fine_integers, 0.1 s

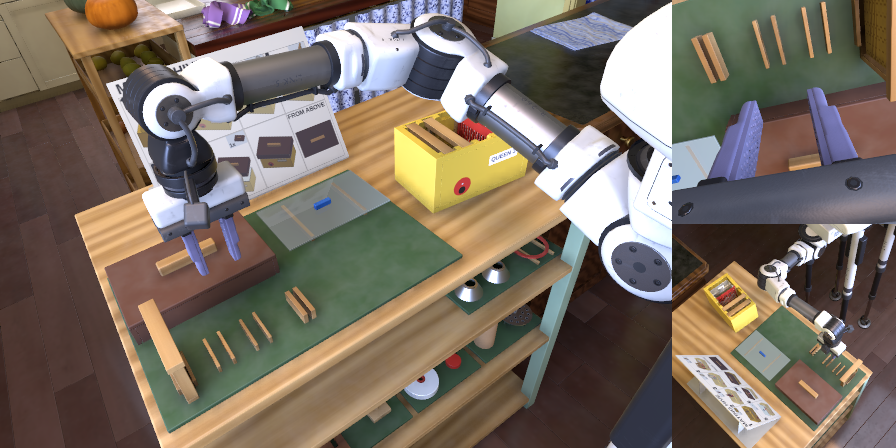R 537 450 166, 0 0 -100, -10 99 0, 36. Base. Camera 39 479 594, 71 -29 -64, -45 -89 -9
53651,44996,16591,1646,-31336,63,3574,0,0,0

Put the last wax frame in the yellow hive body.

52012,50192,16173,1784,-31413,15,3574,-4,5,1
